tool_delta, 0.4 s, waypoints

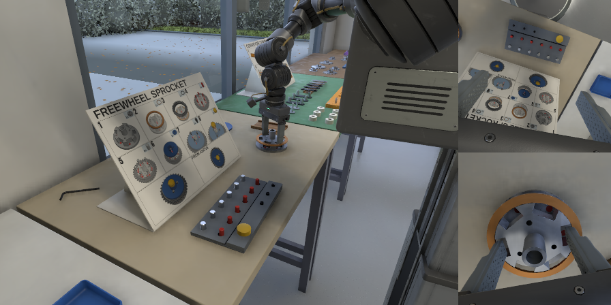R 151 441 992, 0 100 0, -51 0 86, 74. L 47 14 631, 0 100 0, -39 0 -92, 110. Base. Camera 1358, 0 45 89, 100 0 0

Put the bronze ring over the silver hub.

R500499512500500499507 L500500500
